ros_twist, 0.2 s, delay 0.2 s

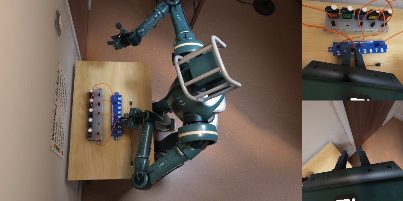R 436 -411 166, 58 -40 -71, -56 -83 1, 34. L 375 53 94, 61 -17 -78, -26 -96 0, 13. Base. Camera 422 465 1505, -14 -35 -93, -99 5 13

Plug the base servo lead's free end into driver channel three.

right_twist: {linear: {x: 0.000, y: 0.000, z: 0.000}, angular: {x: 0.00, y: 0.00, z: 0.00}}
right_gripper: {position: 0.034}
left_twist: {linear: {x: 0.025, y: -0.008, z: -0.035}, angular: {x: -0.04, y: -0.09, z: -0.04}}
left_gripper: {position: 0.000}
cmd_vel: {linear: {x: 0.000, y: 0.000}, angular: {z: 0.00}}
